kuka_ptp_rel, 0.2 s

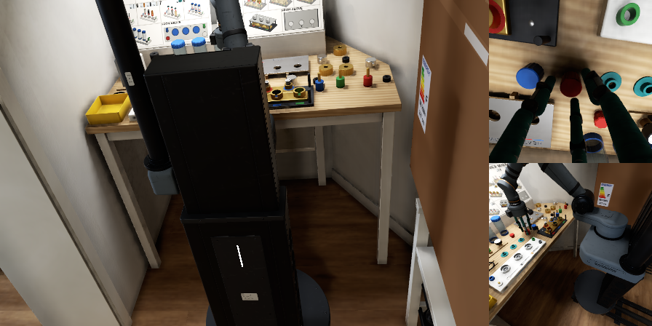R joints 6 -20 39 97 -14 52 -50, 598 77 853, 0 0 -100, -77 64 0, 52. Torso joints 712. Base. Camera -930 -234 1632, 78 18 -60, 11 -98 -15

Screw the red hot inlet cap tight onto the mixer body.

PTP_REL {A1 -0.01, A2 0.02, A3 0.52, A4 -0.04, A5 0.16, A6 -0.55, A7 0.14}
